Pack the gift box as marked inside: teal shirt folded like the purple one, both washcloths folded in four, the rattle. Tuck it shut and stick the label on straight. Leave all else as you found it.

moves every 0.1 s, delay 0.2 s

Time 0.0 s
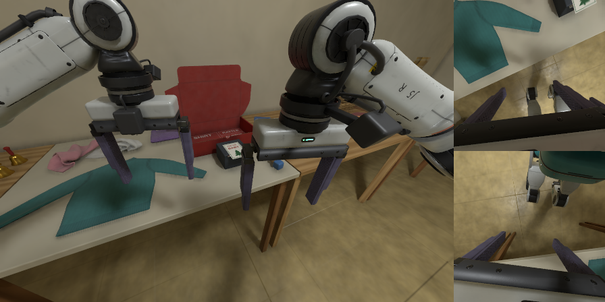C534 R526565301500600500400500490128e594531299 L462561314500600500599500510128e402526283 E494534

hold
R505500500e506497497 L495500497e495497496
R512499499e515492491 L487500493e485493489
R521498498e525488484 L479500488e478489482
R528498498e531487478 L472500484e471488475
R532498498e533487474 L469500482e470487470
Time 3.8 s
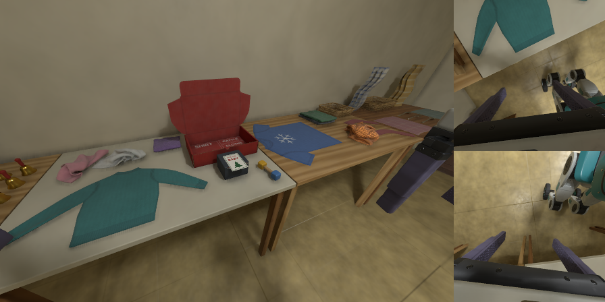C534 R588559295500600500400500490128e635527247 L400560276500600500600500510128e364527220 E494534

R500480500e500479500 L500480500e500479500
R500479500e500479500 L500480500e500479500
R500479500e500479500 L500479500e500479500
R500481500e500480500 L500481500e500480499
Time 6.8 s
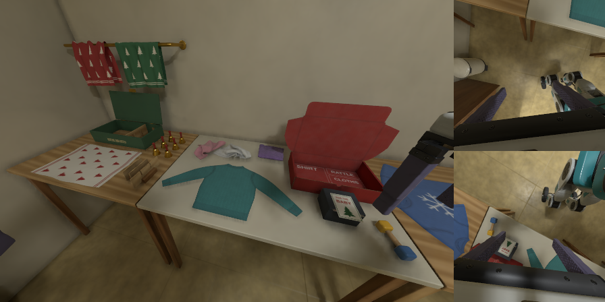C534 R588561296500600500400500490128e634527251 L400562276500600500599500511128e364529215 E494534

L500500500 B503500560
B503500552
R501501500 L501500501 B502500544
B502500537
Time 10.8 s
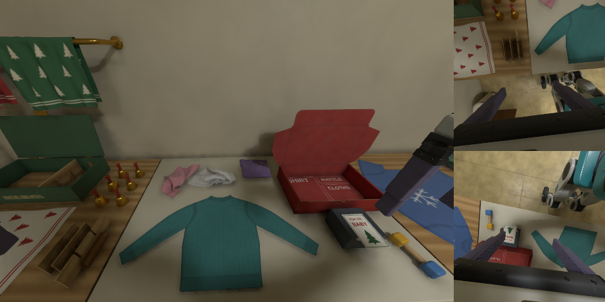C534 R589561295500600500400500490128e636528245 L400562276500600500599500510128e364528221 E494534

R498500501
hold
hold
hold
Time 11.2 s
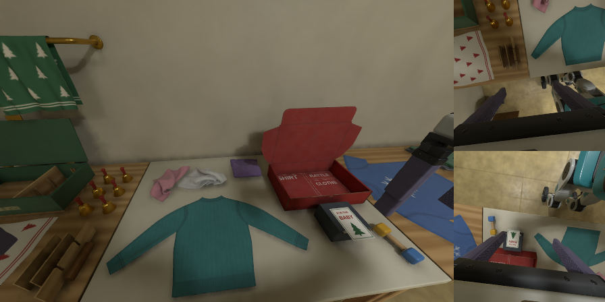C534 R588561296500600500400500490128e635528247 L400562276500600500599500510128e364528219 E494534

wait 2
E503508
E510529
E518553
E522565
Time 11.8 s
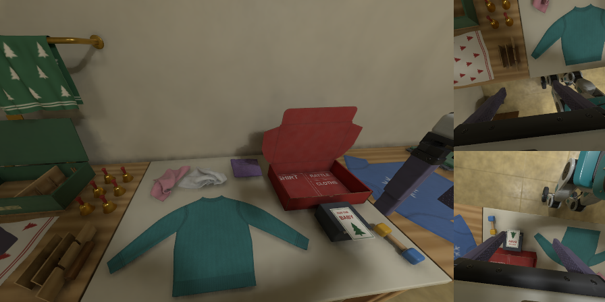C535 R589561295500600500400500491128e635527246 L401561277500600500600500509128e364528220 E495535

E518553
hold
hold
hold
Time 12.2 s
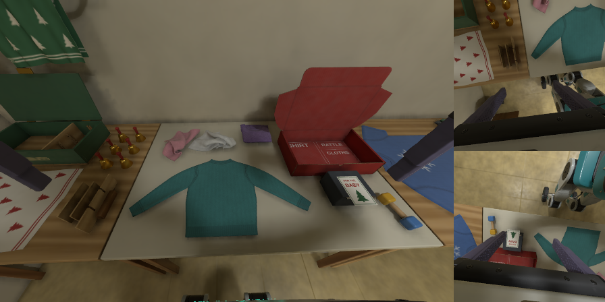C549 R594556290500600500400500499128e636523238 L405556287500600500600500501128e364523234 E499548

hold
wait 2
R500501501500500500494 L500501500500500500494
R497508503500502500500 L502509503500498500500
R494517505500505500483 L503518507500495500483
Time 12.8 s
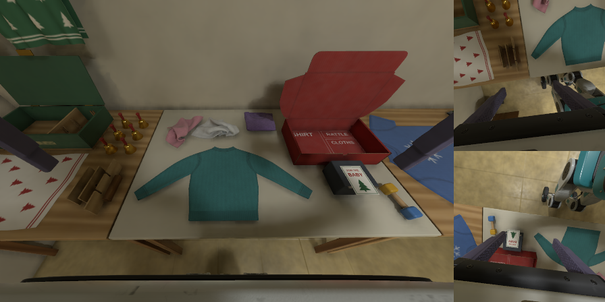C550 R594556290500600500400500500128e636522237 L405556289500600500600500500128e364523236 E500550

R491526509500508500500 L504527510500493500500
R489533512500509500476 L506532512500491500490
R487536513500510500500 L507535512500490500500
R487536512500510500490 L507536512500490500489
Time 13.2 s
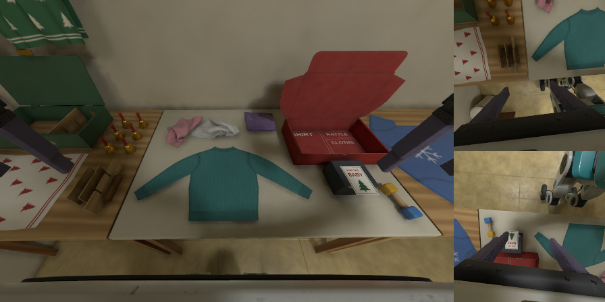C550 R591567293500600500401500510101e636523239 L407567293500600500599500511101e364524237 E500550

R488535512501510501500 L506535512501491500500
R489535512501510501489 L506535513501491500490
R489536510501510500500 L506535513501490500500
R487537509501510500489 L506534514501490500489
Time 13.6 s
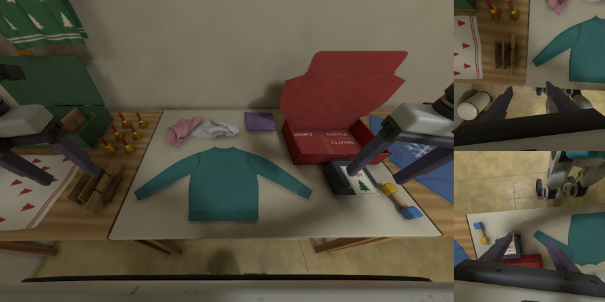C550 R586582299500600500403500526080e635523243 L410583298499600500597501525080e364525240 E500550

R487537510501510500500 L507534514501490500500
R488536512500510501489 L507535513501490499489e503504514
R488535513500510501500e494505521 L507536513500491499500e504506517
R488535513501510500490e493506522 L506535514500491500489e505504519
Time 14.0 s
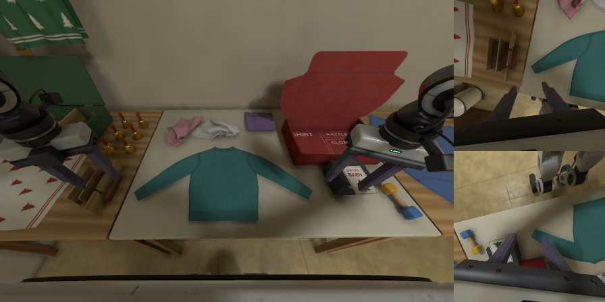C550 R580599303500600499408500540058e633522251 L413598304499600500592501540058e365525246 E500550

R488535512501510500500e491504522 L507535515501490500500e505507520
R488534511501510501491 L507534514501490500492
R489532510501509501500e492511519 L506532511501491500500
R491529509501508500496e492513517 L506528510501493500496
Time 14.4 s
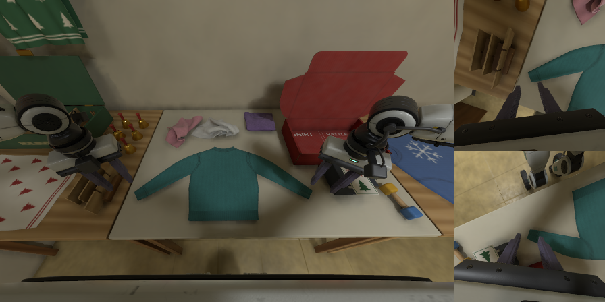C550 R575614308500600500416500554039e629525262 L416614310499600499585501553039e368527256 E500550

R493522508501506500500 L505522508501494499500
R495515506500504500500 L503515505501495499500
R497507502 L501507503
R499502500
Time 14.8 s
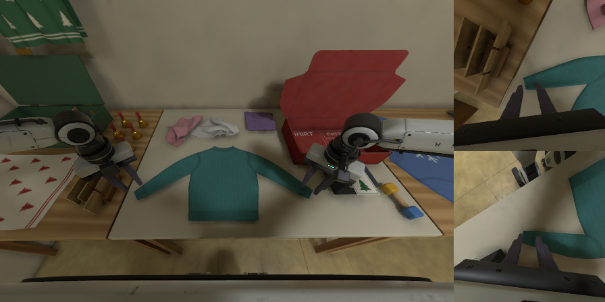C550 R571624312500600500421501562035e625528268 L418624314500600500579500561035e371529261 E500550

L500500500500500500500
hold
R501501501501500500503 L500501500500500500503
R503506503 L501505500
R505511504 L501510500
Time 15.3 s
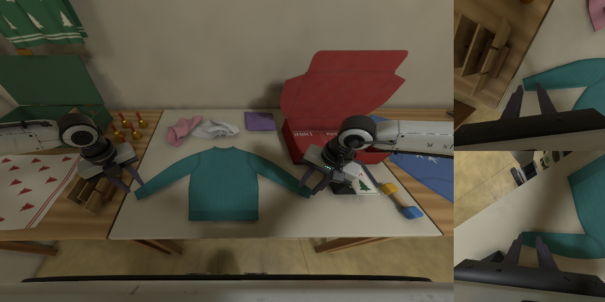C550 R571625312500600500421500562035e625528269 L418624314500600500579500561035e371529262 E500550

R506513505500500501500 L501512500
R506512505500500501494 L501513500500500500494
R507512504 L501513500
R506512504 L501512499
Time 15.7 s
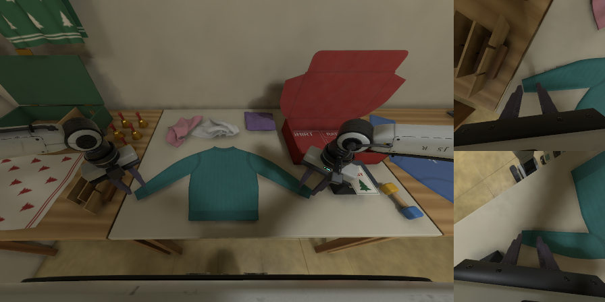C550 R573629314500600500422499562038e625530269 L418629314500600500579500561038e372531263 E500550

R503508503 L501507499500500500504
hold
hold
L499500500
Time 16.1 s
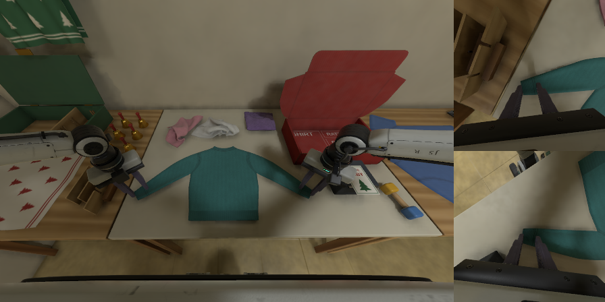C550 R575633315499600500421499562032e625532270 L419633313500600500579500561038e372532264 E500550

hold
hold
hold
hold
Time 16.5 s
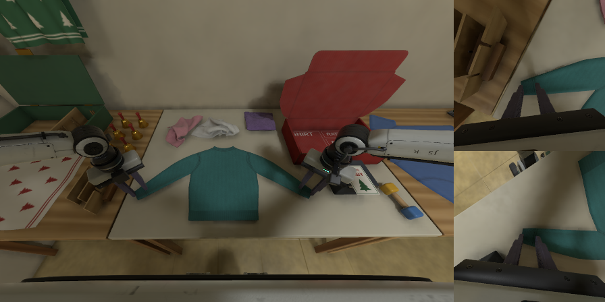C550 R575633315499600500421499562032e625532270 L419633313500600500579500561032e372532264 E500550

R500501500 L501501500
L501503500
R500502500 L500503500
R501503500 L500503500e500506501
R501503500 L500503500
R500503500 L500504500
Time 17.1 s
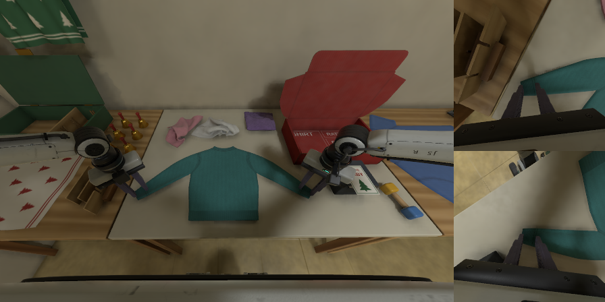C550 R575635315499600500422499562032e625532270 L419634314500600500579500561032e372534265 E500550

R500503499 L500504501
R500503500 L500503500
R499503500 L500503499
R499503500 L501503499
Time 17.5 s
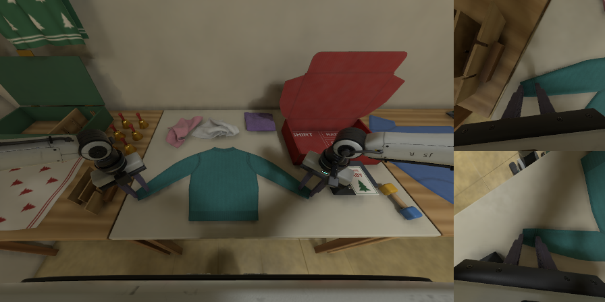C550 R575636315499600500421499562032e624533270 L419636314500600500579500561032e372535265 E500550

R500503499 L501503500
R500503499 L501504500499500500500
R500500500 L500500500500500500500
hold
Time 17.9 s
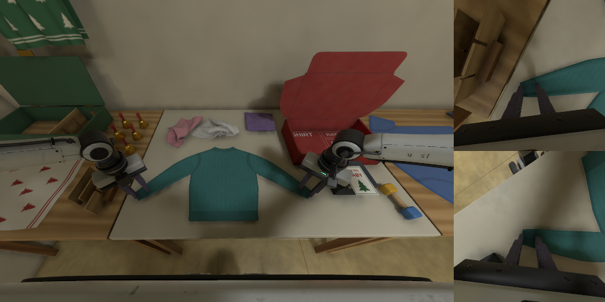C550 R575637315499600501421499562032e624533271 L419637314499600500579501561032e373535266 E500550

hold
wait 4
R500502500 L500501500499500500500
L500502500
R500502500 L500503500
